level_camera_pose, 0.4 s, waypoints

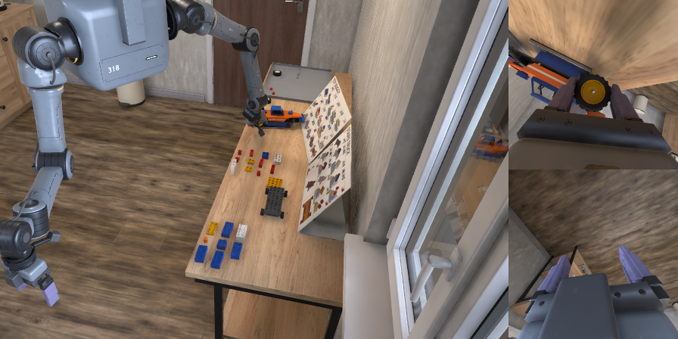R -511 901 612, 0 100 0, -92 0 40, 94. L 80 1075 1770, 21 67 71, -95 31 -2, 63. Base. Camera 1885, 3 61 79, 100 -5 0
R372725403500600500408500540094 L520769693521567571405531498063 B500500500

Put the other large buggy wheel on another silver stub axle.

L520769693520567571405531498078
